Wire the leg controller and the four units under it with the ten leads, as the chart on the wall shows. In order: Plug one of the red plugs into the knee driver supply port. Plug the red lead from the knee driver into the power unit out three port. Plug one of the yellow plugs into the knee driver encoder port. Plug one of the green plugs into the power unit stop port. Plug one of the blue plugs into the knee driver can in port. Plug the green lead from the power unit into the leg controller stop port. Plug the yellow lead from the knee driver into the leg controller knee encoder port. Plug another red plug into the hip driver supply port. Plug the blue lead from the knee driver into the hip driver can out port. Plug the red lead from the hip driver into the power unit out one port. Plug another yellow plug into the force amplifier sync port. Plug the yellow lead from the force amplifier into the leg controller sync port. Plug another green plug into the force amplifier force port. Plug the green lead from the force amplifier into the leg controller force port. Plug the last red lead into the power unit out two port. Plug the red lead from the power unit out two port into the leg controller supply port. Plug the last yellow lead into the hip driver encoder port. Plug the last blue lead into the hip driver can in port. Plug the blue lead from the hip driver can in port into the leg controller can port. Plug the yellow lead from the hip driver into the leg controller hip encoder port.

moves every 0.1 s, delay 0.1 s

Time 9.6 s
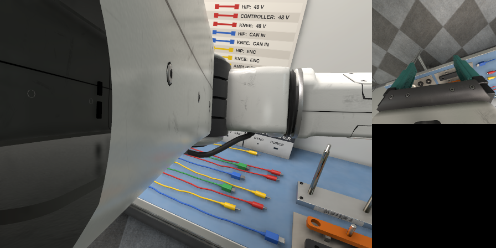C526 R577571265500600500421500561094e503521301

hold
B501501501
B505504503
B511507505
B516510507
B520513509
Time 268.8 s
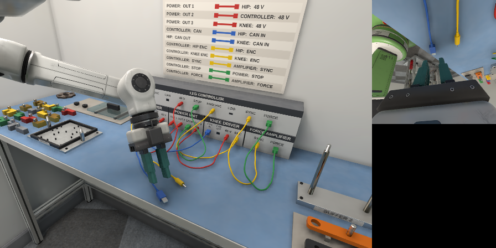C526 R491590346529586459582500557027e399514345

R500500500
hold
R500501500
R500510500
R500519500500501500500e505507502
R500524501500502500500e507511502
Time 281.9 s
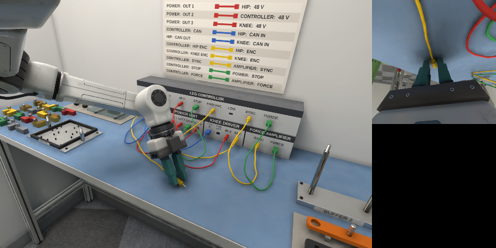C526 R502602360534586463573500568023e410525351

hold
hold
hold
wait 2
R500498500
R499490500500499500500
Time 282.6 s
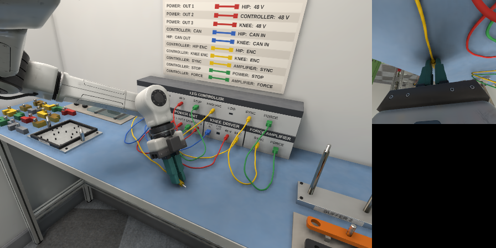C526 R502602360534586463573500568012e410525350

R495482502500497500500e491487500
R483480507500492500500
R471483513500486500500
R463486516500483500500
R462489517500482500500
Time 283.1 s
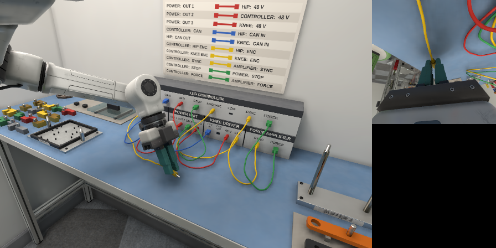C526 R495595363538586467565500576012e403520346

R462492518500481500500e474489467
R462492519500481500500
R462493520500481500500
R462493521500481500500
R463494523500481500500e487493475
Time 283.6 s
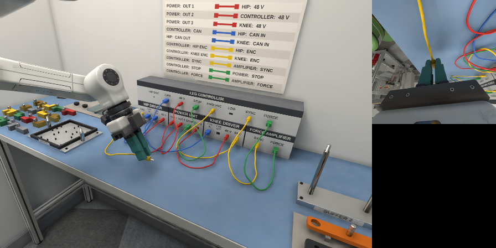C526 R475590372547586482536500593012e391515328

R463494525500481500500e490493479
R464494526500481500500e492495482
R465495527500481500500e494497485
R468494530500481500500e496497491
R473492534500481500500e498495498
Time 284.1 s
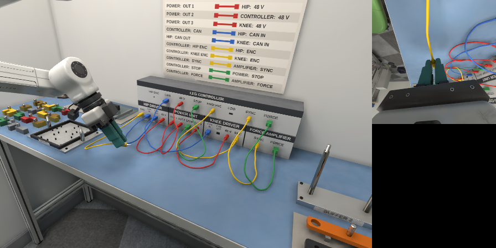C526 R456587384551586498503501600012e386512317

R483490538500481500500
R493488542500481500500
R504487542501481500500
R512486541501481501500e507490526
R517486540501481501500e508487529
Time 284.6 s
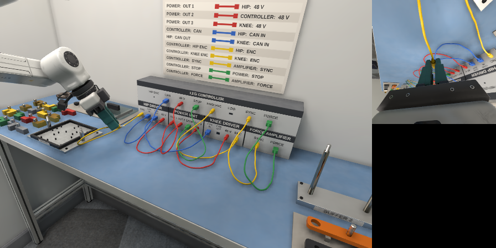C526 R448582404549586515469501595012e387510322

R518486540500481500500e510486531
R518487539500481500500e512486531
R518488539501481500500e514484532
R520490539501481500500e517485533
R521492538500481500500e520485534
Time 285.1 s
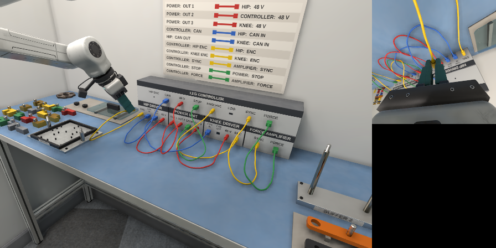C526 R456575425540586531439500579012e392503338

R521495537500481500500e523489534
R520499534501481500500e524499530
R517500529501482500500e521503523
R512500522500484500500e518496520
R507500514500489500500e513493515
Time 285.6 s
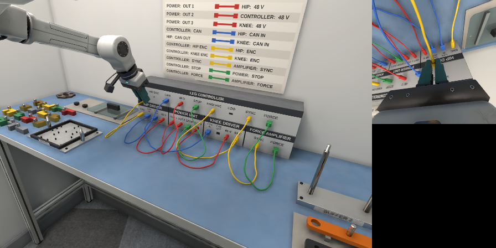C526 R466573443528586543416500554012e403500354

R505500509500494500500e508498508
hold
hold
hold
hold
R500499500
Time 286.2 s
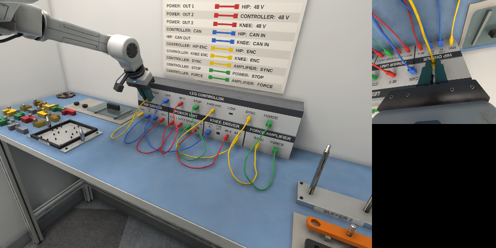C526 R468574448523586545411501545012e406499359

R500499501
R501499502
R502500503
R503500504
R502500504
R502499504
